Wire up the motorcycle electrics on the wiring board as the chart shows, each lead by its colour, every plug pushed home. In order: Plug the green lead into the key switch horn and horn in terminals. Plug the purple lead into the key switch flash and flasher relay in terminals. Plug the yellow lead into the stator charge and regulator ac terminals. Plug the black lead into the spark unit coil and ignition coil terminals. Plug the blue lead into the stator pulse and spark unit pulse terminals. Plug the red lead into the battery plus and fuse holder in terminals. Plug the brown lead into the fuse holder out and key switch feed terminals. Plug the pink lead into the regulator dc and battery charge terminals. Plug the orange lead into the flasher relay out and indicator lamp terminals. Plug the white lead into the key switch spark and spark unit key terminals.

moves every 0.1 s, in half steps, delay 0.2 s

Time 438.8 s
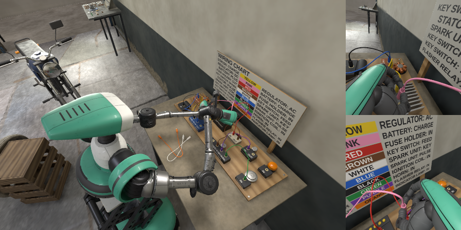C546 R566688430528573562591500460001t518534606i519557608m507545562r490543556l478542551e517692335 L550720482566566536544505410000t518464605i519444607m506454563r490457556l478458551e446680429

hold
Rt501517491i504481485 L500496500
hold
hold
hold
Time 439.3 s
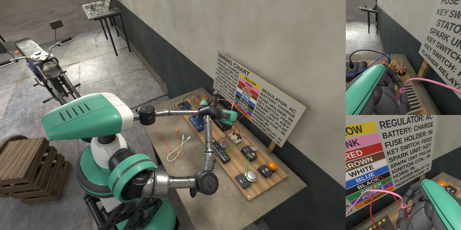C546 R566688430528573562591500460001t518534607i519557608m507545562r490543556l478542551e517692335 L550718482566566536544505410000t518464605i519444607m506454563r490457556l478458551e445680432

L502510501
L502514501e513494452
hold
hold
hold
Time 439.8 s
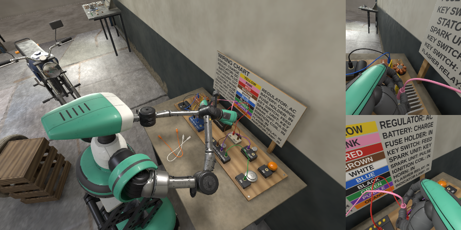C546 R566688430528573562591499460002t518534607i519557608m507545562r490543556l478542551e517692335 L550720483566566535544505410000t518464605i519444607m506454563r490457556l478458551e447679426

hold
L501494498e497500518
L499488498e493500533
L498484499e494500529
L500484500498500499500
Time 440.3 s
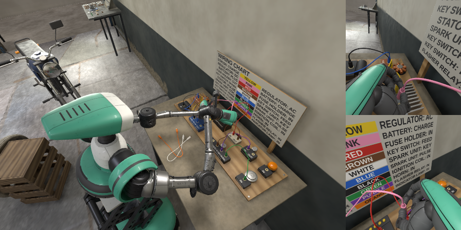C546 R566688430528573562591499460002t518534607i519557608m507545562r490543556l478542551e517692335 L550719483566566535544505410000t518464605i519444607m506454563r490457556l478458551e447679427

L500492500
hold
hold
hold
L498498499
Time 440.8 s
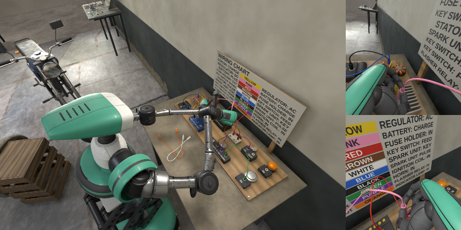C546 R566688430528573562591500460002t518534607i519557608m507545562r490543556l478542551e517692335 L550717483566566535544504410000t518464605i519444607m506454563r490457556l478458551e446679431

L500500500
L502510501
hold
Le503498480
L498500499
L498500499
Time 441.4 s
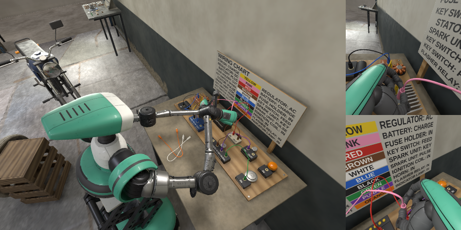C546 R566688430528573562591500460002t518534607i519557608m507545562r490543556l478542551e517692335 L550718482566566535543504410000t518464605i519444607m506454563r490457556l478458551e447678427

hold
hold
L500494500e496500515
L498488501e494500531
L497486503e492498531
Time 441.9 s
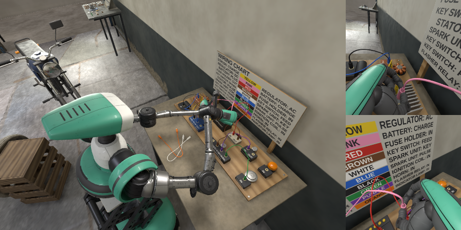C546 R566688430528573562591499460002t518534607i519557608m507545562r490543556l478542551e517692335 L550718483566567535544504410000t518464605i519444607m506454563r490457556l478458551e447678426

L498488501e495498517
L500492500e498498508
Le499500502
hold
hold
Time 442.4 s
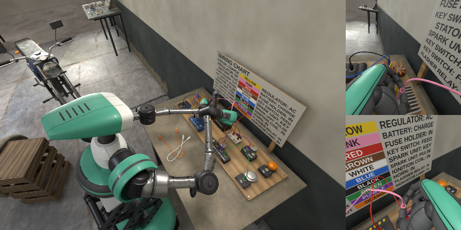C546 R566688430528573562591499460002t518534607i519557608m507545562r490543556l478542551e517692335 L550716483566566535544504410000t518464605i519444607m506454563r490457556l478458551e446678431

hold
hold
L502506501501500498500
L500518500t502484492i504518487e510502463
L499518498e509504465
hold
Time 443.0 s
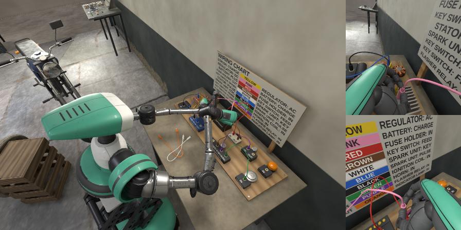C546 R566688430528573562591499460002t518534607i519557608m507545562r490543556l478542551e517691335 L550717483566566535544504410000t518464605i519444607m506454563r490457556l478458551e447678428

hold
hold
hold
hold
hold
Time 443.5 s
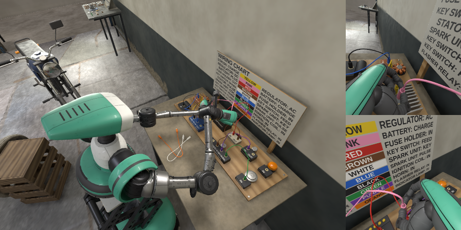C546 R566688430528573562591499460002t518534607i519557608m507545562r490543556l478542551e517691335 L550719483566566535544504410000t518464606i519444607m506454563r490457556l478458551e447679426

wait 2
L500494500e497502510
L500488500e496504522
L498486501e497504528
L498486501e496502524
L498490499e498500516
